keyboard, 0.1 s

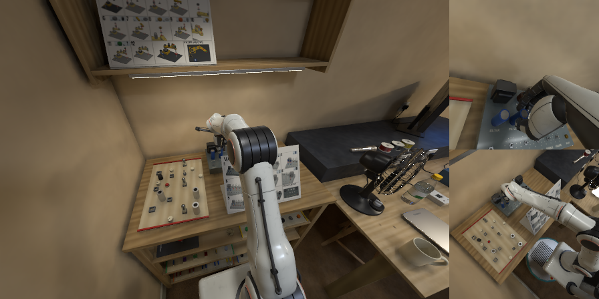R -28 603 791, -1 100 -1, 26 1 97, 17, tips 22 46 176, 34 82 178, 8 85 177, -15 61 80, -31 59 72. Base. Camera 1545, 0 61 79, 100 0 0

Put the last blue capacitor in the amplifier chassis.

> f1 x15
